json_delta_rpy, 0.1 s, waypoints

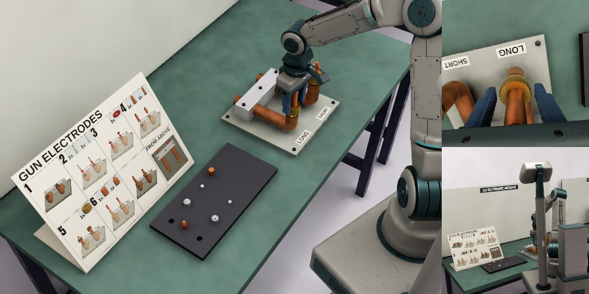R 513 -12 944, -1 -1 -100, -20 98 0, 50. Camera -264 745 1979, 55 -37 -75, -58 -82 -3

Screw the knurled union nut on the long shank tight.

{"arm": {"position": {"x": -0.7, "y": -0.1, "z": 0.2}, "rotation": {"roll": 0.3, "pitch": 0.0, "yaw": -0.7}, "grip": 0.10}}
